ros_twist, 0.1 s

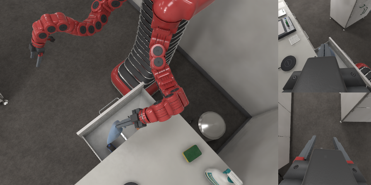R 734 -223 284, 48 -4 -87, -8 -100 0, 60. L 620 415 440, 66 -39 -64, -50 -86 0, 2. Camera 739 561 1395, -29 -21 -93, -75 66 9

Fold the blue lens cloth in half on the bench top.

right_twist: {linear: {x: 0.000, y: 0.000, z: 0.000}, angular: {x: 0.00, y: 0.00, z: 0.00}}
right_gripper: {position: 0.060}
left_twist: {linear: {x: 0.000, y: 0.000, z: 0.000}, angular: {x: 0.00, y: 0.00, z: 0.00}}
left_gripper: {position: 0.000}
